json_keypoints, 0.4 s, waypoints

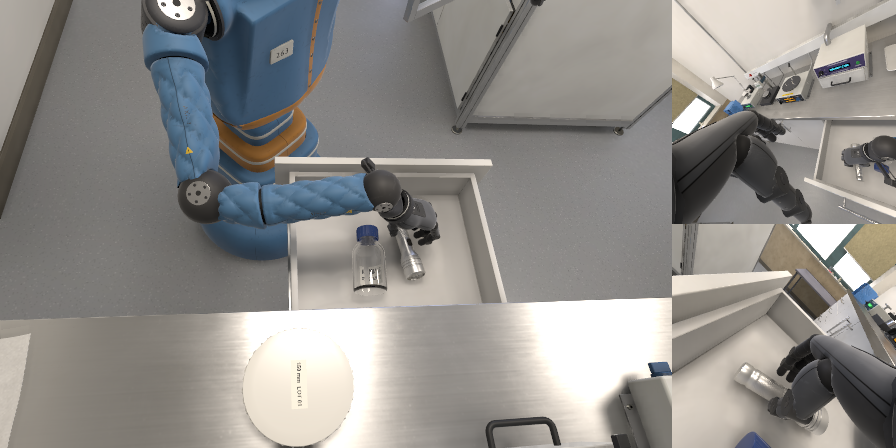R 623 -133 812, 3 -4 -100, 63 77 -1, 34, tips 17 20 124, 26 70 125, 6 71 125, -15 74 120. L 537 -24 1305, 0 0 -100, -100 0 0, 96, tips 17 13 122, 29 -106 123, 6 -107 125, -18 -107 121. Camera 699 -592 1604, -22 41 -89, 75 66 11
{"right": {"points": [618.8, -128.3, 932.3, 605.9, -153.7, 812.6, 640.0, -112.0, 812.2], "thumb": [17.3, 20.1, 123.9], "index": [25.6, 70.2, 124.9], "middle": [5.6, 70.9, 124.5], "ring": [-15.0, 73.7, 120.2]}, "left": {"points": [537.4, -24.2, 1424.8, 479.1, -24.0, 1305.0, 595.1, -23.8, 1304.6], "thumb": [16.9, 12.6, 122.0], "index": [29.1, -106.0, 123.5], "middle": [5.6, -106.9, 124.6], "ring": [-18.0, -107.0, 121.0]}}

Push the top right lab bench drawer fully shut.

{"right": {"points": [594.3, -87.4, 1007.0, 576.7, -127.5, 889.0, 625.1, -68.2, 886.4], "thumb": [17.3, 9.9, 123.9], "index": [26.5, 83.4, 124.9], "middle": [5.6, 83.3, 124.5], "ring": [-15.6, 83.5, 121.1]}, "left": {"points": [537.4, -23.8, 1424.8, 479.2, -23.8, 1304.9, 595.2, -23.6, 1304.7]}}
